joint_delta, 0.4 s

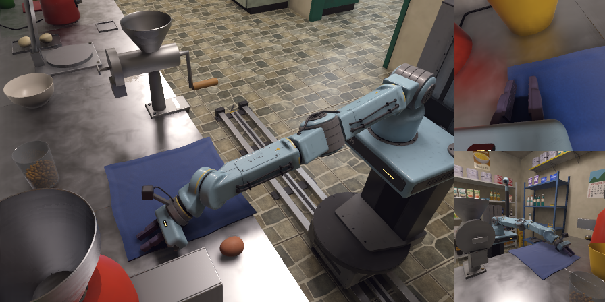R joints -17 86 -55 21 -117 -22 4, 951 122 15, 89 1 -46, 0 -100 -1, 22. Torso joints 510. Base. Camera 972 630 711, -31 -67 -67, -91 41 0

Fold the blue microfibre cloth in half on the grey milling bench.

R503509482485491487535491 B500500500
